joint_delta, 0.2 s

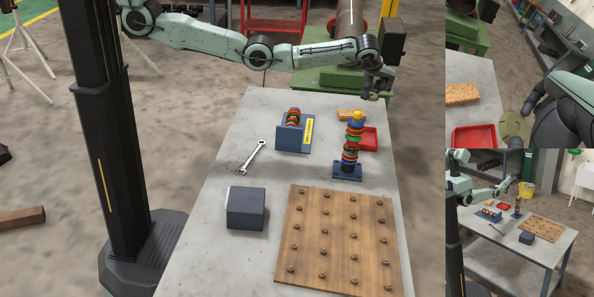R joints -4 69 33 30 -75 -48, 878 170 189, 1 5 -100, 63 78 5, 22, tips 22 28 129, 23 84 131, 8 54 76, -13 51 68. Torso joints 648. Base. Camera 675 -1280 894, -21 80 -56, 97 24 -2

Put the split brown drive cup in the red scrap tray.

R500501504499496502485t501509497i501491497m500500500r500500501 T478 B500500500
